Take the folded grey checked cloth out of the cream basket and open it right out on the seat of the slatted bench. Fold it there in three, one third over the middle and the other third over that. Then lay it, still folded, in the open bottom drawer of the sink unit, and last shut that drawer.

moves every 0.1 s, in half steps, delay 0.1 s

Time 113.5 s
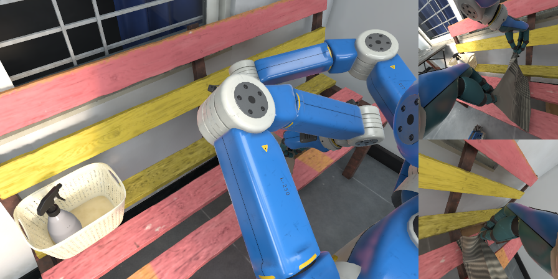C545 R526656435501600499527500596000t516542626i522553626m504549626e603593419 L557650387504594534599500489000t514464626i522453624m504453626e511576339

R454540463501496502500 L457540466e424608515
R454540463500496500500 L457542466e424622510
R454542463500494500500 L457542466e436604498
R456540464 L459540465e449580488
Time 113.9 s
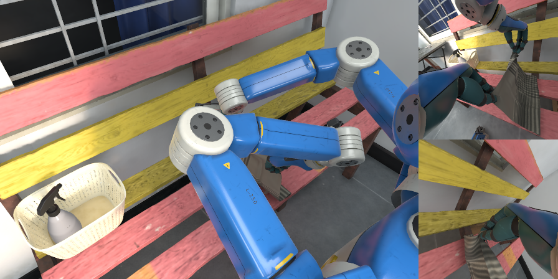C545 R518664429501600500525500597000t516542626i522553626m504549626e592597416 L549658381504594534599500489000t514464626i522453624m504453625e497593340

R456540464501496502500 L459542465e452570482
R455542465501496502500 L460542467e457558478
R457544466500494500500 L460544467e459552474
R457544466 L460546467e460544471
